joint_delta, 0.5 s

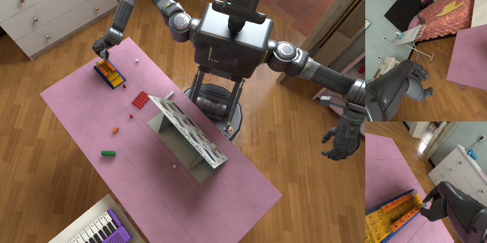R joints 85 131 -108 123 40 -65 101, 125 -639 77, 0 0 -100, 0 -100 0, 5, tips 15 31 124, 16 57 126, 6 45 66, -10 42 58, -21 41 53. L joints 94 80 -39 112 81 -108 39, 388 428 409, 0 0 -100, -97 -25 0, 26, tips 15 -26 124, 21 -67 126, 4 -67 125, -12 -68 122, -28 -70 109. Torso joints 220. Base. Camera 776 15 1223, -35 -10 -93, -33 94 3

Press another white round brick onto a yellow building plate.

R501497495497496503503495t501507498i501494498m500499500r500500500l500500500 L500499500500500500500500t500500500i500500500m500500500r500499500l500500500 B500500500
